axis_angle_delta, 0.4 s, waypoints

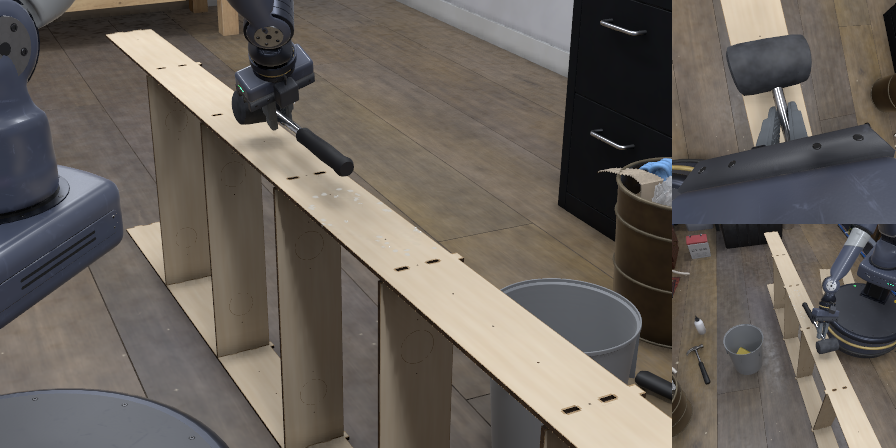R 649 -62 556, 50 20 -84, 73 -62 29, 14. Camera -762 -752 1078, 84 36 -41, 38 -92 -1

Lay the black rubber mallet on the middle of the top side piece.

position: -3.5 -3.8 -2.5; rotation: 0.00 0.05 -1.00 1.0; gripper: 0.0
